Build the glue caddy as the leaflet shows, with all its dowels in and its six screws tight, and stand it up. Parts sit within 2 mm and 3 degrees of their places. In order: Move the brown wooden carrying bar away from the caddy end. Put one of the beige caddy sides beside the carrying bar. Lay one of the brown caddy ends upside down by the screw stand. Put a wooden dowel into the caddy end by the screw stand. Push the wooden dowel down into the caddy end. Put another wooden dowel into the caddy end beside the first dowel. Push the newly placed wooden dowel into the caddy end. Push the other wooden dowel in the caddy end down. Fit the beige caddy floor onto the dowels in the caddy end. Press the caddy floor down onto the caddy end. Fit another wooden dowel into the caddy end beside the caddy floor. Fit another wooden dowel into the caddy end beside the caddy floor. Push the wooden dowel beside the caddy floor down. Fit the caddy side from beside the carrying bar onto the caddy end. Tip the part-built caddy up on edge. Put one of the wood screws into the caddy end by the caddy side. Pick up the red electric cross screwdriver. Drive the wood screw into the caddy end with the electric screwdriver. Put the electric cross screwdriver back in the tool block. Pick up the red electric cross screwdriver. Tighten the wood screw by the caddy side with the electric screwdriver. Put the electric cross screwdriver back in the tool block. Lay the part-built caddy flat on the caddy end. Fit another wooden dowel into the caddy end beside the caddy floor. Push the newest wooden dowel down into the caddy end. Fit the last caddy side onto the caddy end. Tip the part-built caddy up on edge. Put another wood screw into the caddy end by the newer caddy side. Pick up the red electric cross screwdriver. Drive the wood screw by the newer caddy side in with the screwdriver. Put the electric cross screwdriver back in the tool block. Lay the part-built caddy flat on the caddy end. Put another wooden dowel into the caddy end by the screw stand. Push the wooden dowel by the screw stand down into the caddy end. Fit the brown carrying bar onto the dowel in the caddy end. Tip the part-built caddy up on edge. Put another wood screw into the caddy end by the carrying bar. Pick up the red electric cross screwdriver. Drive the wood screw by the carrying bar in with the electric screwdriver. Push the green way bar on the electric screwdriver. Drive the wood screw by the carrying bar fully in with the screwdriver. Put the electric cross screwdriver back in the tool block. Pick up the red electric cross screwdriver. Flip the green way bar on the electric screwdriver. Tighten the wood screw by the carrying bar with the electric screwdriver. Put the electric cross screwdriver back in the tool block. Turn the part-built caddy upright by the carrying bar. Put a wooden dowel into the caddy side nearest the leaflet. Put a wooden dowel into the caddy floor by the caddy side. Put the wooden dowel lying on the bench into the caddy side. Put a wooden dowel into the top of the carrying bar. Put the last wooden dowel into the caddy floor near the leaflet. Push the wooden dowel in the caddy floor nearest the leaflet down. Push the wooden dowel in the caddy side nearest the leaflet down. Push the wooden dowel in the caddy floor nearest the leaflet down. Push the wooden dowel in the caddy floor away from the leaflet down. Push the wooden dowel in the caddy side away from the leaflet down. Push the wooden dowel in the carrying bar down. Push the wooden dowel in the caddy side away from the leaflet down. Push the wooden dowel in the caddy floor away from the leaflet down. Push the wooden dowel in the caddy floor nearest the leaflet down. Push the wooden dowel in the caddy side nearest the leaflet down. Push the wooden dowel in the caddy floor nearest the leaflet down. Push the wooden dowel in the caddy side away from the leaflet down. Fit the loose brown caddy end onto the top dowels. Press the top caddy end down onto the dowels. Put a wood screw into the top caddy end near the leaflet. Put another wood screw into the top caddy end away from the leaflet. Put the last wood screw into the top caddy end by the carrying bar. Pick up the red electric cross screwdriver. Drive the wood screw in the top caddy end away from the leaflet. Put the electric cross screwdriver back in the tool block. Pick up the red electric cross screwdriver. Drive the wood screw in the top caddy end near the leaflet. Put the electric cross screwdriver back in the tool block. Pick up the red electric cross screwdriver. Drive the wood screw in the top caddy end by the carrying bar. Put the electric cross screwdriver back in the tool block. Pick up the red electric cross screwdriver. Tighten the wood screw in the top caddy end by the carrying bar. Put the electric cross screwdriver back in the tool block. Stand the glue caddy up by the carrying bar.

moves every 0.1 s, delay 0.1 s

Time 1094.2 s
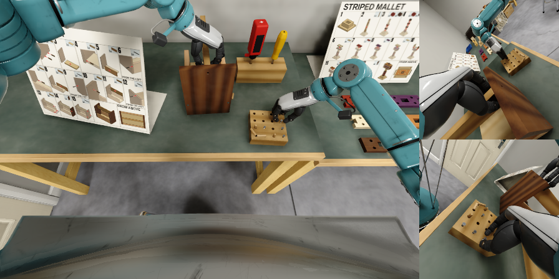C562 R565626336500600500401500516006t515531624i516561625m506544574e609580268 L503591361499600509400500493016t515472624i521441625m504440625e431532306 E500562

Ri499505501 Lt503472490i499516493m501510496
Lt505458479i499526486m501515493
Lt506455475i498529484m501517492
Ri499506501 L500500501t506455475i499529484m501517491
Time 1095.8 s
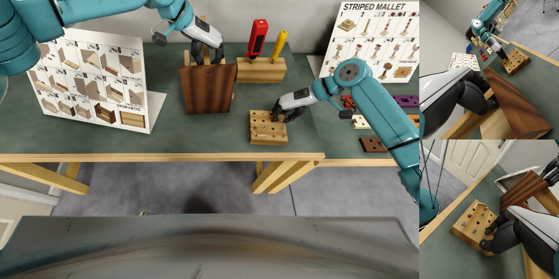C562 R566626336500600500401500516007t515531624i515563626m506544574e609580269 L503591361499600509400500492011t515468624i521442625m506442625e431532306 E500562

Ri500495500
Rt500505500i500494500 Lt507455474m499518490
Ri501494500
Rt500500499i501493500
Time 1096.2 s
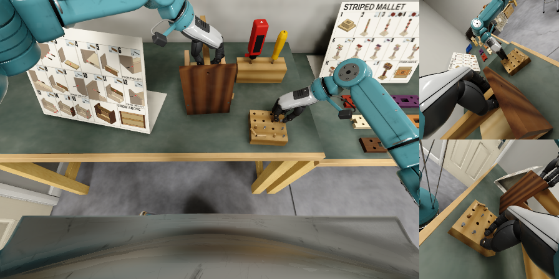C562 R565626336499600500401499516002t515535625i515559627m506544574e609580269 L503591361499600509400500493011t515468624i521443625m501442625e431532306 E500562

Ri501491499 Lm504516492
Rt501505499i501493498
Rt501510498i502490496m500500497
hold
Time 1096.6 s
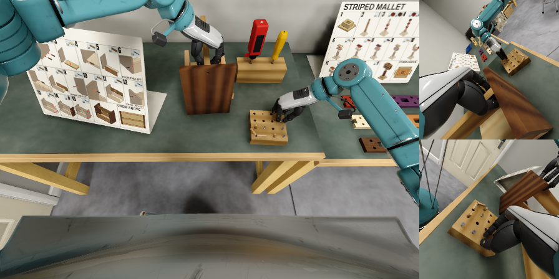C562 R565626337499600500401499516000t515535624i516554626m506544573e609580269 L503591361499600508400500493011t515468624i521443625m500442625e431532306 E500562

R502505499t501510498i502492497m500500497
R501506499i501492497m500500497
Rm500500497
R501507498m500500497
R501508499
